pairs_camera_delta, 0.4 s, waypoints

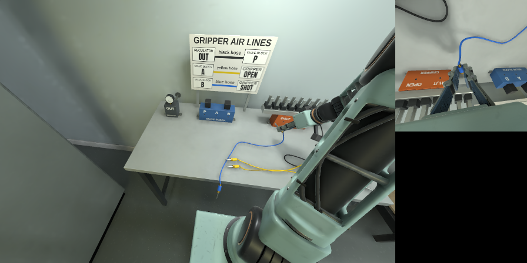R 436 -14 675, -10 24 97, -98 15 -14, 14. Base. Camera 607, 0 -67 -74

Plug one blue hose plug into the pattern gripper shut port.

position x=+57 y=-2 z=+44 rotation rx=+0.3 ry=+10.8 rz=+11.9 grip=-14
